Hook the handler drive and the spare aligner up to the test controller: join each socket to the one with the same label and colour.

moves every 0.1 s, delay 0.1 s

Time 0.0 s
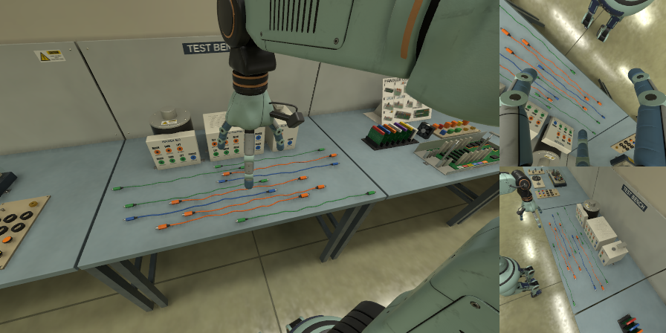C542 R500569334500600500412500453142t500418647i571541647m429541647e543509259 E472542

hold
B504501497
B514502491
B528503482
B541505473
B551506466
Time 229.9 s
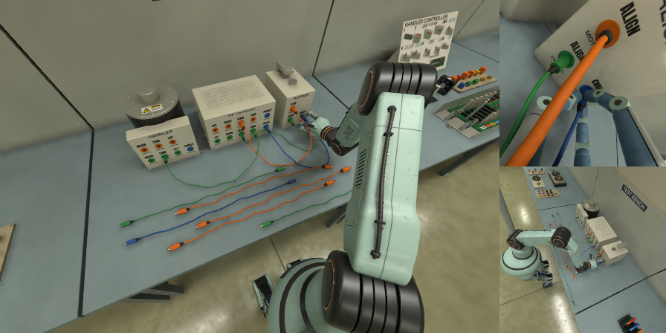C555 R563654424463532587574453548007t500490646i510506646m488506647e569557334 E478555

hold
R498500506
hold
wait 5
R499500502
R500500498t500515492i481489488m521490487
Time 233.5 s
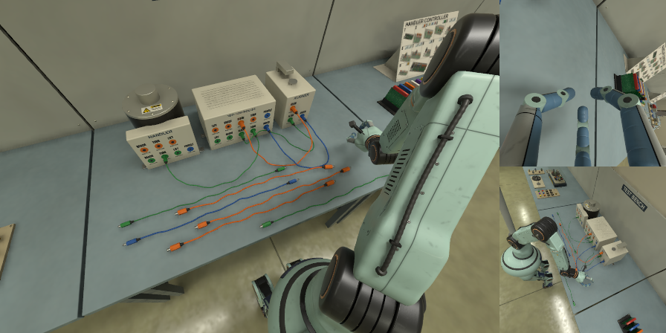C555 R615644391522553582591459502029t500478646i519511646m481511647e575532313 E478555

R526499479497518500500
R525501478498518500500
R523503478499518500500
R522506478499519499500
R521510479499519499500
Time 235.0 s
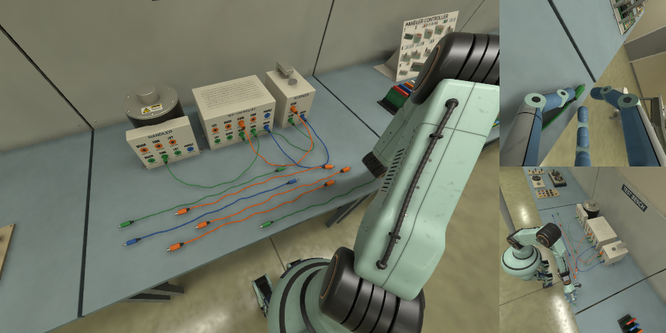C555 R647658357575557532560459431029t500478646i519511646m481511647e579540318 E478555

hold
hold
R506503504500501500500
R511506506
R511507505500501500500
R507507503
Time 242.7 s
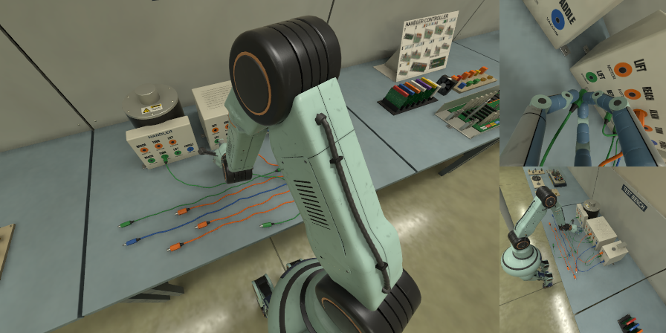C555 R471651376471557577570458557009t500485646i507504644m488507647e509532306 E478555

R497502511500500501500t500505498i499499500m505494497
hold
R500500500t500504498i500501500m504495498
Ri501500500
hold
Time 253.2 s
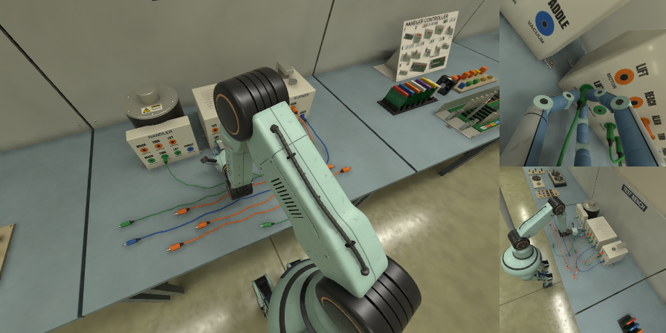C555 R467655383463524590575452544012t500487647i512507648m487508647e500553319 E478555

Rt500503498i495497496m509495496
hold
Rt500503498m507496497
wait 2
R500500500t500507497i490495495m511494495
R501500501t500512494i484492491m517490491
R500499502t500514492i481490488m520488488
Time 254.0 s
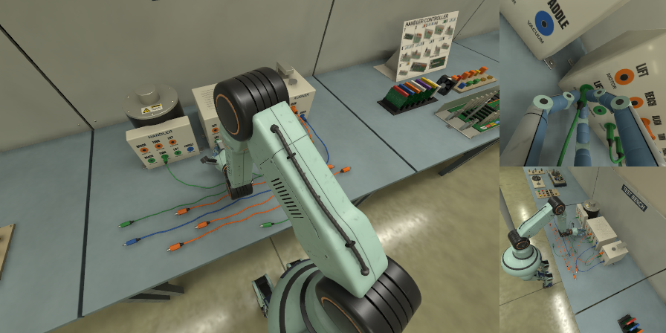C555 R467655383463524590576452544010t500487646i511506646m488507647e500553319 E478555

Rt500514492i481490488m520489487
R499500503t500515492i480490487m521488486
R498500504t500513493i482491489m519489488
R498500504t500514492i481490487m521488486
R498500505t500516491i479489486m523487484
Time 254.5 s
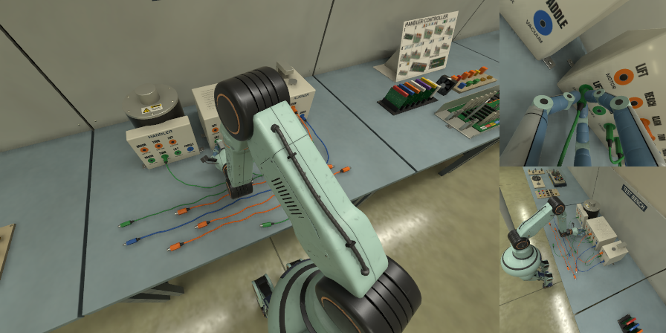C555 R467654384463524590575452544009t500488646i510506646m489506647e500553319 E478555

R498500505t500517490i478488485m525487483
R498500506i478489485
Rm524487483
R497500507
R497500507
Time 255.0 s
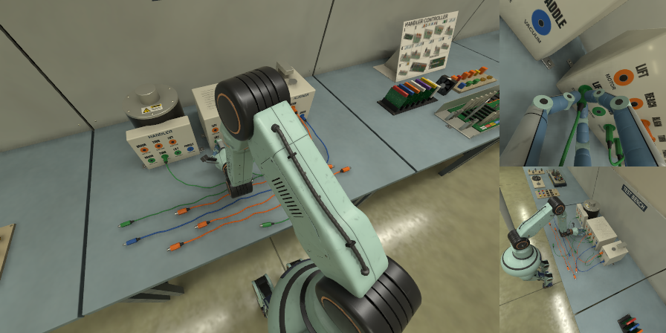C555 R467654385463524590575452544008t500488645i510505645m489506646e500553320 E478555

R497500506
hold
R498500506
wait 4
R499500502
R500500498t500513494i483492490m519490489
R500500498t500505498i494497497m507496497
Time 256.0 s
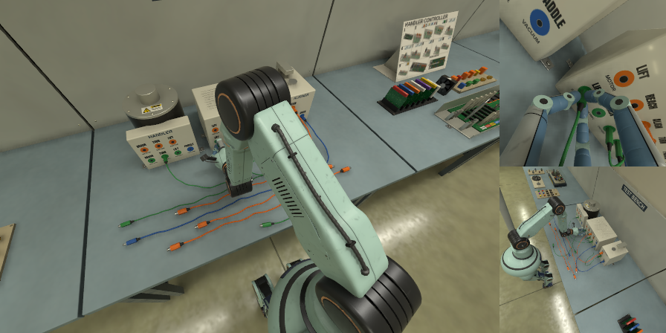C555 R467654385463524590575452544008t500488645i510505645m489506646e500553320 E478555

R500500498t500499500i501500500m499500500
R500500498t500497500i502501500m497501500
R501500497t500495499i504502499m496502499
R503500492t500491500i507504500m493504499
R504500489t500494500
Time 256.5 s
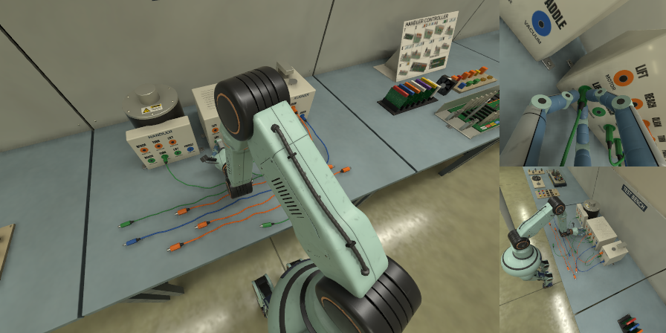C555 R467654383463524590575452544015t500485646i513507646m486508647e500553319 E478555

R503500493t500496501m496502500
hold
hold
hold
R504493491497500499500
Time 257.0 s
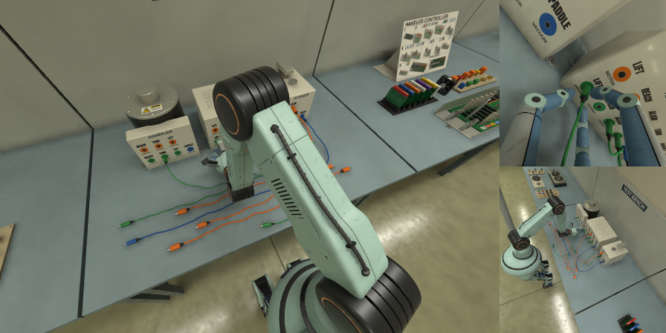C555 R468654380463524590575452544028t500478646i519510646m481511646e500553318 E478555

R509485482494499497500
R512479476492498495500
R513479476490495495500
R514481480492490496500
R515484485494486496500
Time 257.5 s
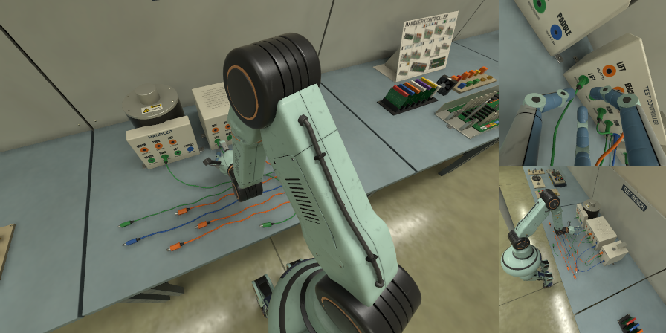C555 R474646370460538583569453555028t500478646i519510646m480511646e506538311 E478555

R515487490495484496500
R514489492496483497500
R514490493496483497500
R515492493495483497500
R516494493495483497500
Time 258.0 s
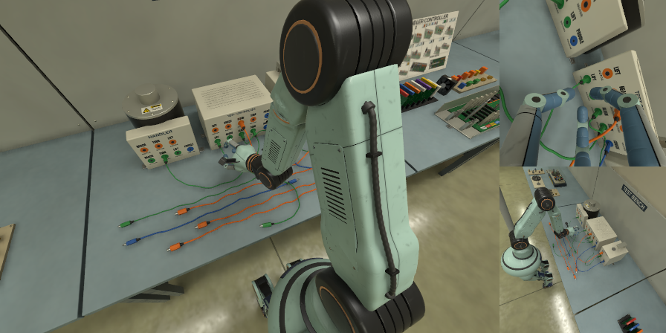C555 R481640364440547565547454576028t500478646i519510646m480511646e524526307 E478555

R517496492496483497500
R518498490497482497500
R519500489498482498500
R519500487499483499500
R520500486500482499500
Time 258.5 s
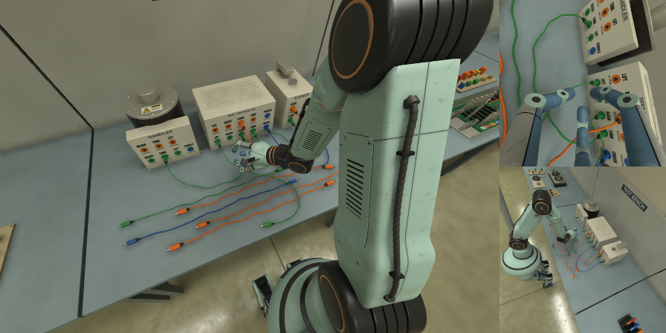C555 R490638358426553541518457588028t500478646i519510646m480511646e537522306 E478555

R520501485500482499500
R520501484499482499500
R520500483499482499500
R521500482499483499500
R520501480499483499500
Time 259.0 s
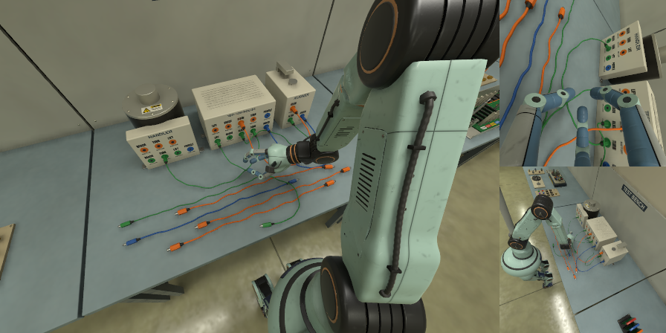C555 R501638348418555515488457590028t500478646i519510646m480511646e546523308 E478555

R519501478499482499500
R517503475499483499500
R517506472500484499500
R519511468500485500500
R520516463499486500500
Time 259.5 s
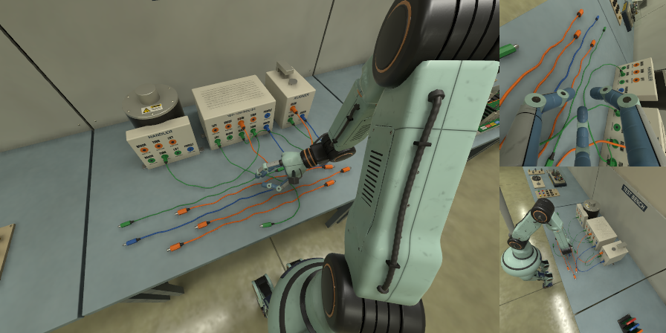C555 R511640333418556490461458582028t500478646i519510646m480511646e552524309 E478555

R519520461499487499500
R517523461500487499500
R512525463500491499500
R508527466
R503522473
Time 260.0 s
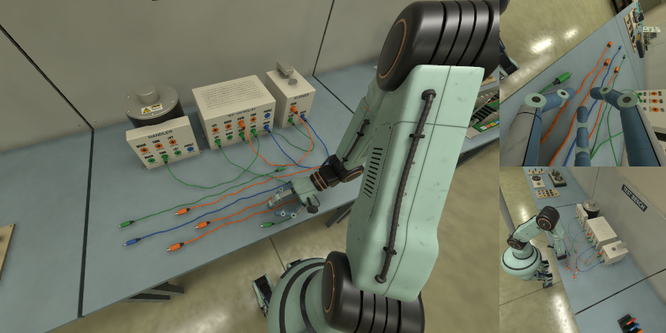C555 R520652312422557474446458573028t500478646i519510646m480511646e558530316 E478555

R501516481
R500508490
R500503497
hold
hold
hold
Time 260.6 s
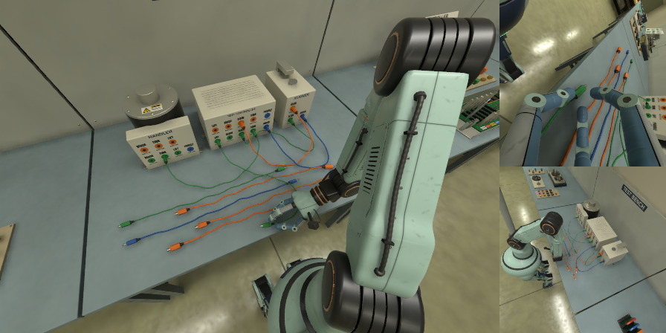C555 R521658305422557474445459573028t500478646i519510646m480511646e562536320 E478555

R493503497500501500500
R487506494500502500500
R488507495
R493507497500501499500
R497505499
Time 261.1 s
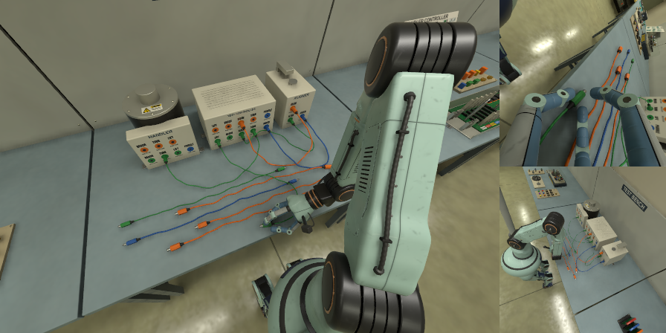C555 R516660304422557475446459574028t500478646i519510646m480511646e560537323 E478555

R499503500
R500503501
R500503501
hold
hold
hold
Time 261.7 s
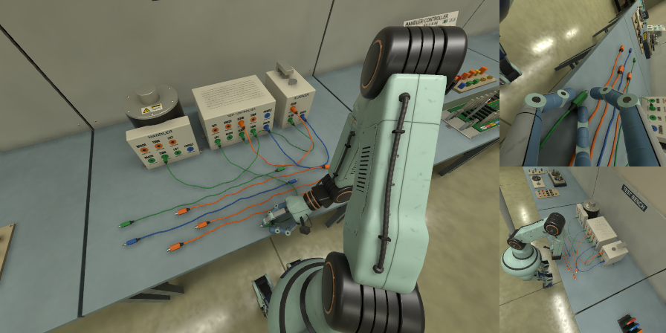C555 R516662304422558475446459574027t500479646i519510646m481511646e559539324 E478555

Rt500499501
hold
Rm500500501
Rt500498501
hold
Rt500505501i495498500m505497500
Rt500509500i491495500
R499502501t500505500m505497499
R499502500t500506500i495498500m505497500
Rt500502499i499500499m502498499
Rt500504498i497499498m504496498
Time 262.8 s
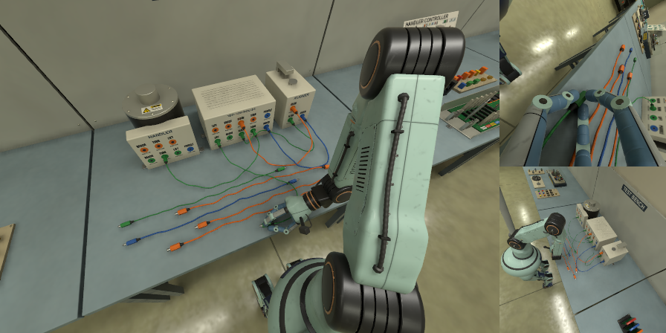C555 R516663304422558475446459574014t500485647i511506647m486509647e559540324 E478555

hold
Rt500505498i497498498m505495497
hold
hold
hold
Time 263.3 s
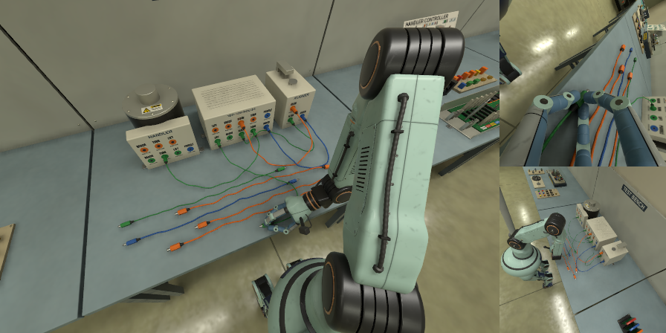C555 R516663304422558476446459574010t500487646i508505644m487509647e559540325 E478555

hold
R500492500
R499483501
R495477503500501501500
R490475507499502501500
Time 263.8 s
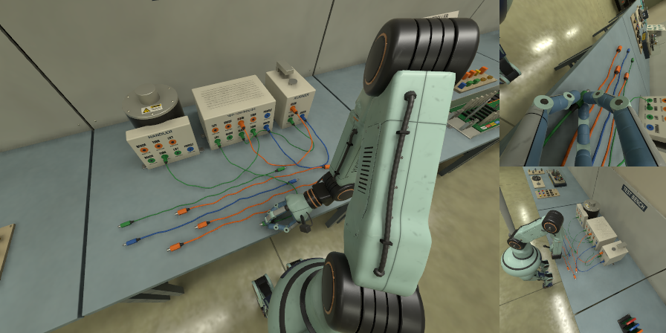C555 R515658304422558476447459574010t500487646i508505644m487509647e558536322 E478555

R483475512499502500500
R478476517500502501500
R475480520500502501500
R474482522500503501500
R474485520500507501500t500504499i499500501m504494498
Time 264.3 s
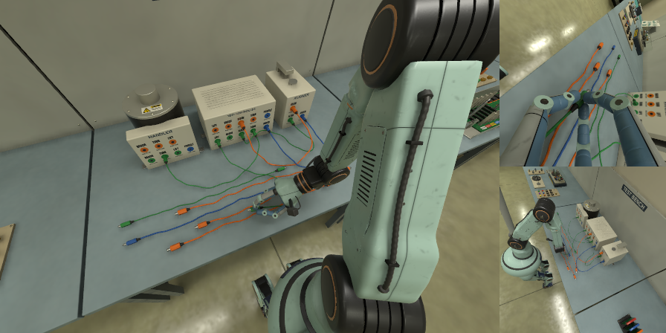C555 R503644314421557479450459576010t500487646i508505644m487509647e547524309 E478555

R474486518500510501500
R473487517500512501500i499499500m505493497
R471488516500513500500t500505498i498499499
R469489516500513500500
R469491515501512501500
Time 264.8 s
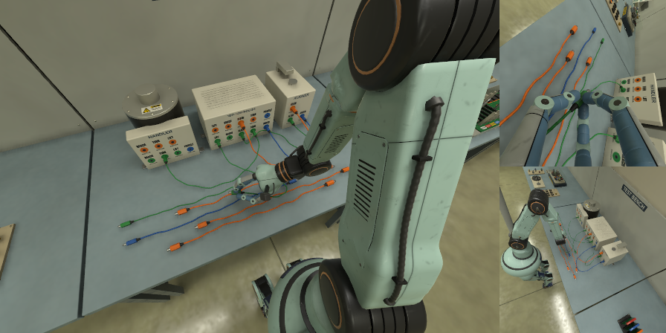C555 R489638323418557494465460585009t500487647i507504644m487509647e540519302 E478555

R470492514501512501500
R470492515500513500500
R471494515500513500500
R472497515501513500500
R473499515501514500500
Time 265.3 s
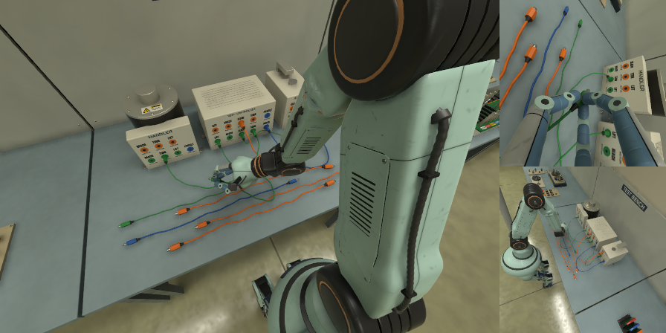C555 R472634331419557512485459590008t500487647i506504644m487509647e533516296 E478555

R474501515500515500500
R475504514500515500500
R475505514500516500500
R476506514501517500500
R477507513501516500500
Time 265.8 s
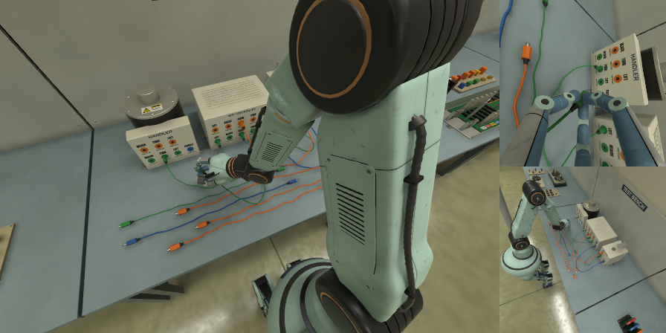C555 R458635340425557534510460591008t500487647i506504644m487509647e524518294 E478555

R477508513500516500500
R478509513500516499500
R478510514500516499500
R477510514500516500500
R479511514500516500500
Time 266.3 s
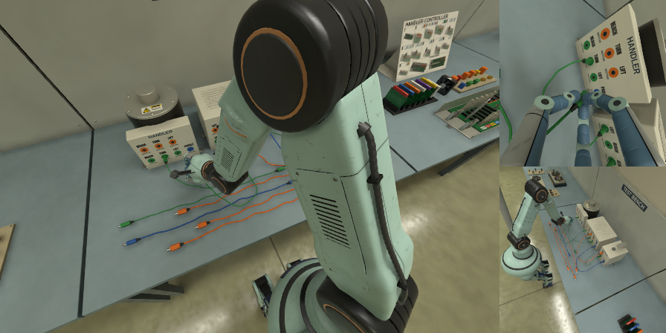C555 R444639349440557556539460583008t500487647i506504644m487509647e509524294 E478555

R481512515501516499500
R481516514501516499500
R481520514501516500500
R482522517501514500500
R483521519501513500500
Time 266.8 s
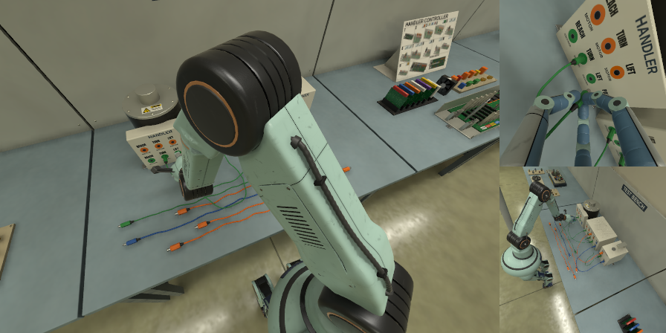C555 R434648358458556571561459568008t500487647i506504644m487509647e494535296 E478555

R488513518501508500500
R493507515
R498502508i501500500m504493497
R500500503t500504498m503494497
hold
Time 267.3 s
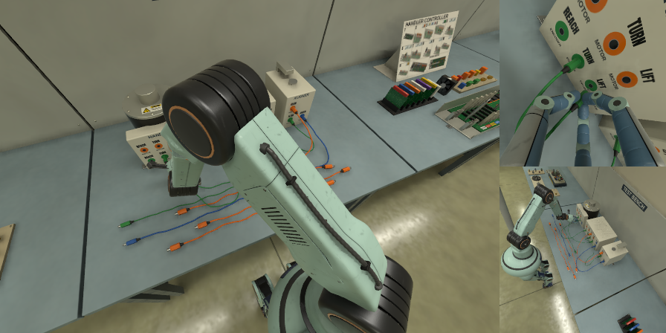C555 R430652364463556574565459563008t500487647i506504644m487509647e490540298 E478555

Ri501500501
Rm504494498
hold
hold
R498500502499499499500
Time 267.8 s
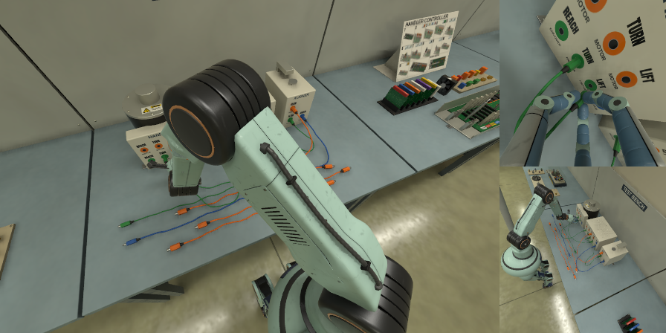C555 R430652364463556574565458563009t500487647i507504645m486508647e490540298 E478555

R496499503498499498500
R496499504497498498500
R496499504497498499500
R498499502498499499500
hold
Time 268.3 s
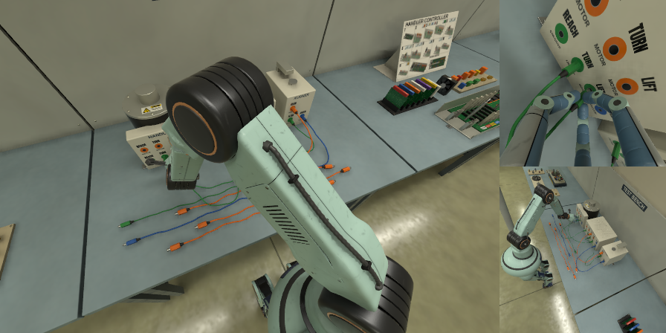C555 R428652365463560571563459567009t500487647i507504645m486508647e491540299 E478555

hold
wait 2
R501500501
R501500502
R500499502
R500499502
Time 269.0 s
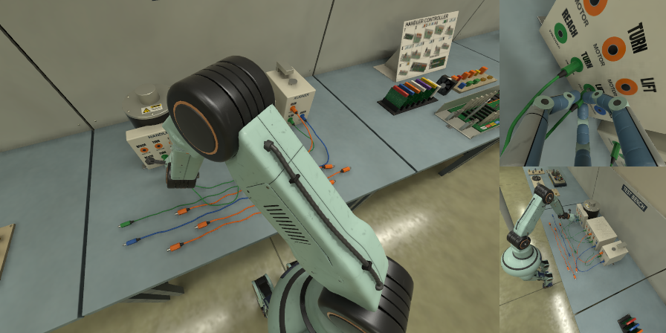C555 R429651366463560571562459567009t500487647i507504645m486508647e491540299 E478555

R499500502
R499501502
R499500502
hold
hold
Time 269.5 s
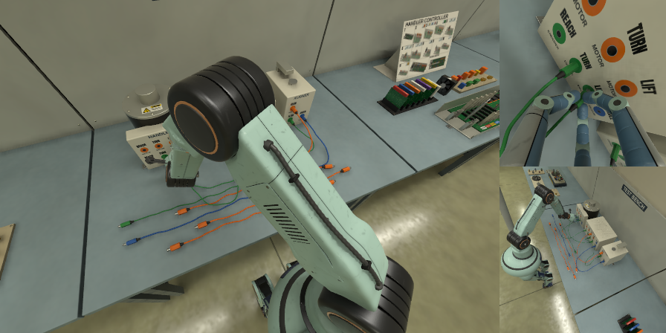C555 R428651367463560571562459567009t500487647i507504645m486508647e491540299 E478555

Rm506495497
hold
hold
Ri499500499
Rt500505498m507495496
hold
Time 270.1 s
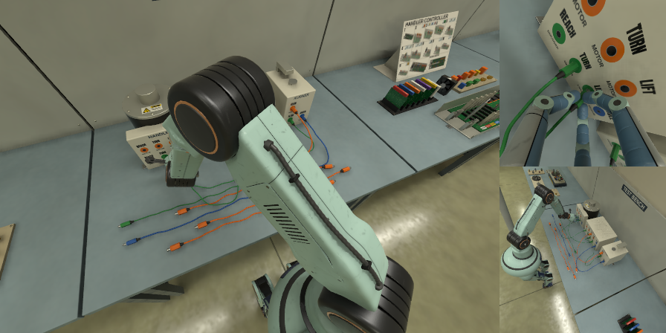C555 R428651367463560571562459567009t500487647i507504644m486508647e491540299 E478555

hold
Rt500506497i499499499m507494496
Ri498499499
R499500502
R499501503
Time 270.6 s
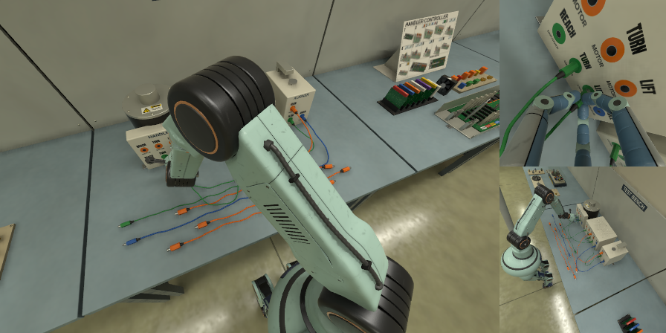C555 R428651367463560571562459567007t500487647i505503643m487508647e491540299 E478555

hold
R499500503
hold
hold
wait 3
R499500501
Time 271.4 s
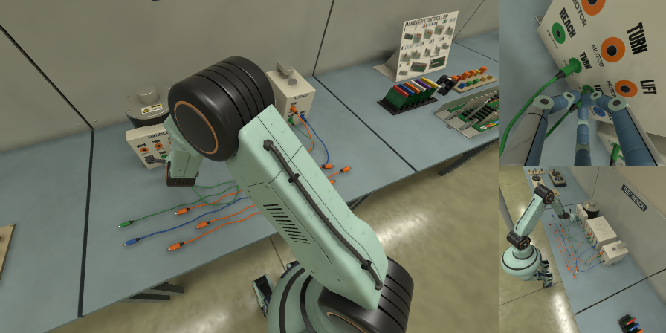C555 R428652367463560571562459567007t500487647i505503643m486508647e491540299 E478555

R500500499
R501500499t500505498i500500501
Rt500504498i501501500m505494497
Rt500503499i502501501m504495498
hold
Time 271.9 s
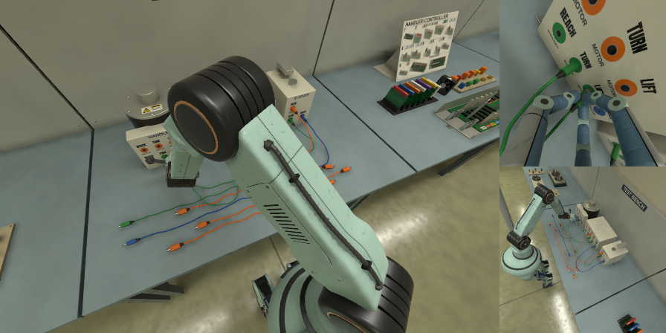C555 R429652366463560571562459567008t500487647i506503644m487509647e491540299 E478555

hold
Rt500504498
hold
hold
R501501500
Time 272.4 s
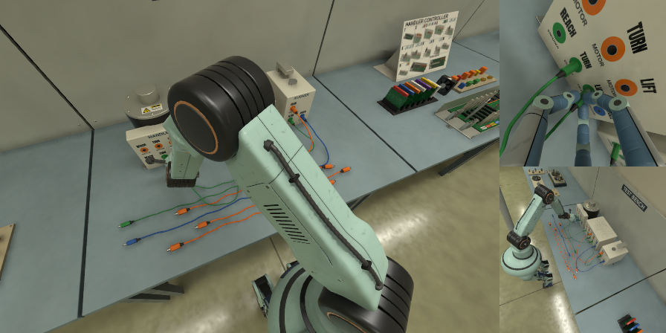C555 R429652366463560571562459567009t500487647i507504644m487509647e491540299 E478555

R501502500
hold
hold
R500500501
hold
R500500502
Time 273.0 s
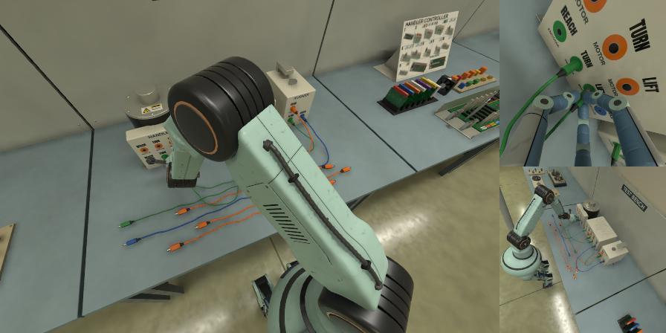C555 R429652367463560571562459567009t500487647i507504644m487509647e491540299 E478555

hold
R499500501
R499500502
hold
hold
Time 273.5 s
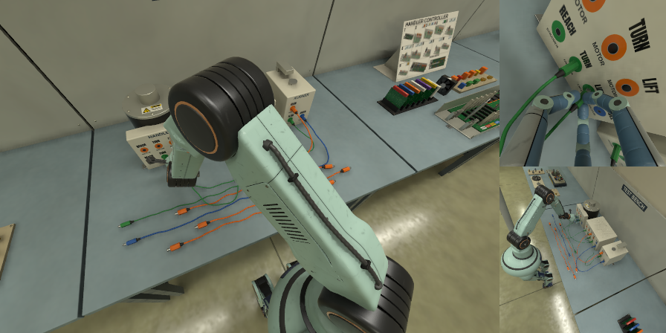C555 R429652367463560571562459567009t500487647i507504644m487508647e491540300 E478555

hold
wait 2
R499500501t500507497i496498498m508492495
Rt500511495i492495495m513489492
R499500502i492495495
Rt500511495m514489492
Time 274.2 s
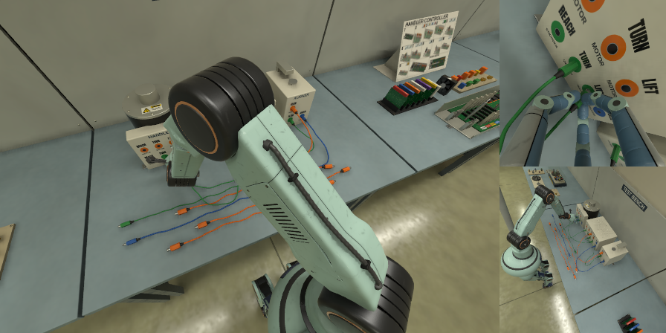C555 R428652367463560571562459567006t500487647i505503643m487508647e491540300 E478555

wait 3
Rt500513494i492496495m515488490
R499501502
R499501503t500513493
R499501503
R498501503
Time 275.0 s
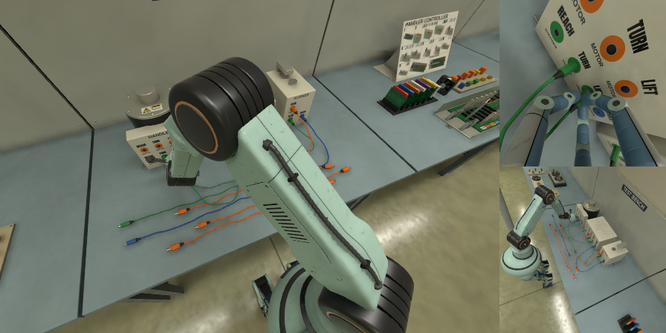C555 R428652368463560571562459567006t500487647i504503643m487508647e491541300 E478555

R498501504
R498501504
R498501505
hold
R498502505
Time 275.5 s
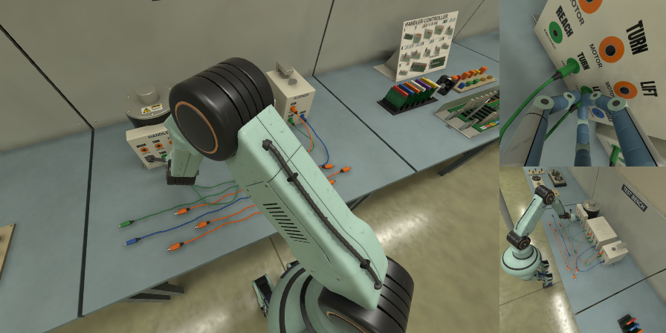C555 R428652369463560571562459567006t500487646i504502643m487507646e491541300 E478555

R497502506
R497501506
R497501506
R498502506
R498502505
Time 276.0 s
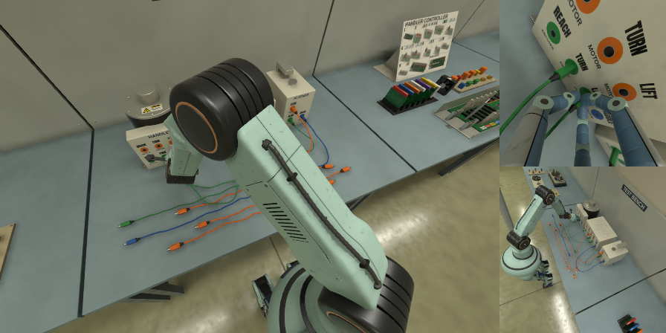C555 R427652369463560571562459567006t500487646i504502642m487507646e491541301 E478555

hold
hold
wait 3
R499501501
R500500498t500510495i495497497m512491493
R500500498t500504499i499499499m504497498
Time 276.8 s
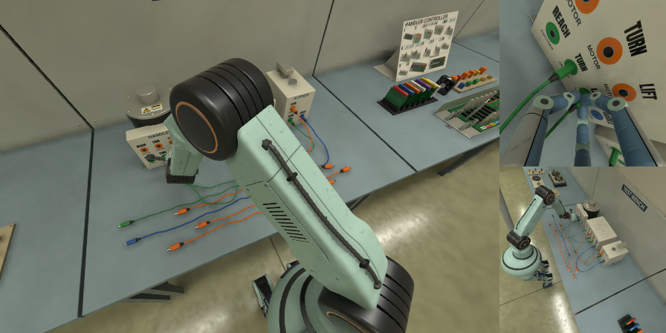C555 R428652369463560571562459567005t500487647i504502642m487507646e491541300 E478555

R500500498t500499500i501500500m499500500
R501500498t500497500i503501500m497501500
R501500497t500495499i505503500m496501499
R503500493t500491499i511506502m493503499
R505500489t500493500i511507504m493503500
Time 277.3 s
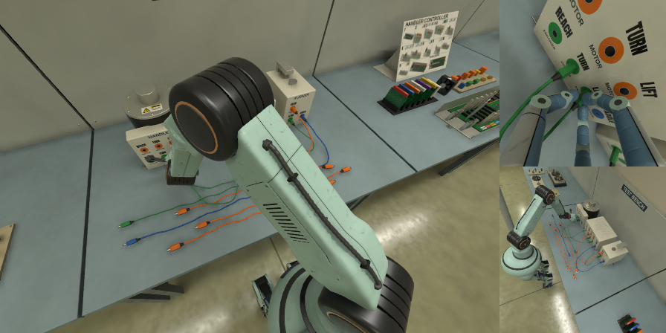C555 R428652368463560571562459567013t500483646i507504642m484509646e491541300 E478555

R504500492t500496500i510506503m497502500
Ri506504502m500500501
Ri503502501m502499500
Ri502501501
R501499498
